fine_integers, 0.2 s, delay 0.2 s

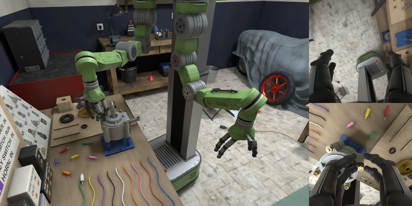R 543 118 163, 0 0 -100, 42 -91 0, 15, tips 19 -16 147, 18 16 146, -18 16 146, -18 -16 146. L 114 573 70, 0 0 -100, 85 -53 0, 126, tips 18 74 147, 18 -74 147, -18 -74 147, -18 74 147. Base. Camera 693 832 645, -47 -71 -52, -83 55 -1
54307,11803,16316,-30651,-6749,63,1507,1860,-1555,14683,1842,1552,14645,-1842,1584,14635,-1842,-1558,14641,11412,57277,7007,-27421,-15299,-58,12610,1842,7399,14658,1842,-7407,14654,-1842,-7407,14654,-1842,7407,14654,0,0,0

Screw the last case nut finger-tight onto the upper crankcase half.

54264,11770,16199,-30686,-6707,54,203,1860,-805,14589,1842,940,14558,-1842,1067,14550,-1842,-1051,14640,11441,57305,6980,-27431,-15304,-45,12610,1842,7402,14657,1842,-7410,14652,-1842,-7410,14652,-1842,7410,14652,-6,-10,-2
